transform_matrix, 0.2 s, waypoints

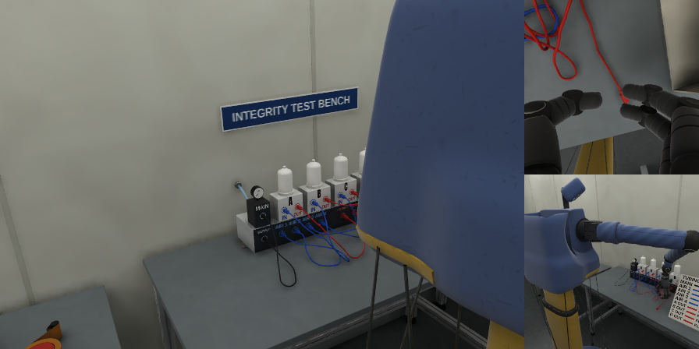R 507 -546 94, -11 8 -99, -56 -83 0, 24, tips 0 -24 158, 15 23 160, -15 23 160. Base. Camera -361 719 799, 79 -52 -32, -57 -82 -6
matrix: 0.822 -0.558 -0.108 0.507 -0.553 -0.830 0.077 -0.546 -0.133 -0.003 -0.991 0.094; gripper: 0.024; thumb: 0.000 -0.024 0.158; index: 0.015 0.023 0.160; middle: -0.015 0.023 0.160
base: 0.000 0.000 0.000

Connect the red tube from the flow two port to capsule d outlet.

matrix: 0.962 -0.241 -0.129 0.475 -0.238 -0.971 0.036 -0.546 -0.134 -0.004 -0.991 0.083; gripper: 0.025; thumb: 0.000 -0.024 0.159
